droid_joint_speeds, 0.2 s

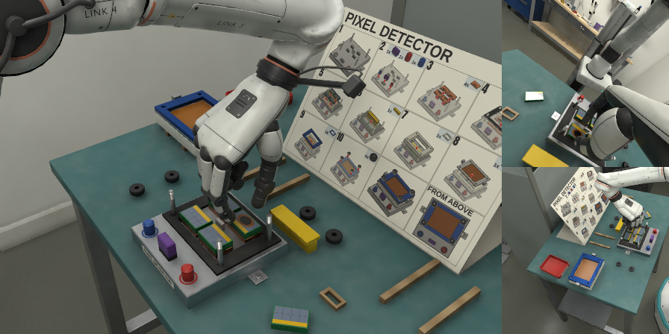R joints 11 32 79 -48 134 134, 535 -102 83, 0 0 -100, -97 24 0, 17, tips 21 39 176, 22 94 178, 9 62 106, -14 57 94, -30 56 84. Torso joints 434. Base. Camera 68 -517 611, 61 52 -59, 64 -77 -2

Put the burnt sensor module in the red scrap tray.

[0.00, 0.02, 0.01, 0.03, -0.05, 0.03, 0.87, 0.000, 0.000, 0.000, 0.000, 0.000, 0.000, 0.000, 0.000, 0.000, 0.000, 0.000, 0.000, 0.000, 0.000, 0.000, 0.000, 0.000, 0.000, 0.00]
